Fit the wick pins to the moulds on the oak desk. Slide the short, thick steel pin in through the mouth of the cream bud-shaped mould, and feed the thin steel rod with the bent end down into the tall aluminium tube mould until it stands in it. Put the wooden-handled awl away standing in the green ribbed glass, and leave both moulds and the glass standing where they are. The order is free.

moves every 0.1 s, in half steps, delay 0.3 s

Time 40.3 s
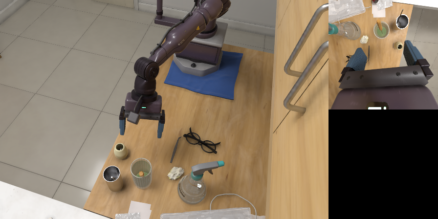C554 R486654342490590457400491504094e540599419

hold
hold
hold
hold
hold
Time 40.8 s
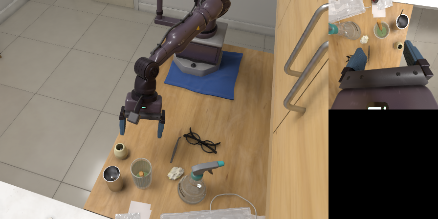C554 R486654342490590457400491504094e540599419

hold
hold
hold
hold
hold
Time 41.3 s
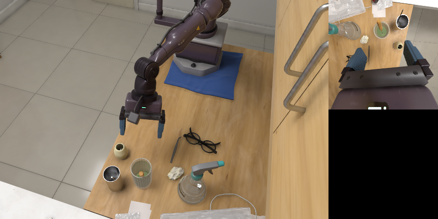C554 R486654342490590457400491504094e540599419

done
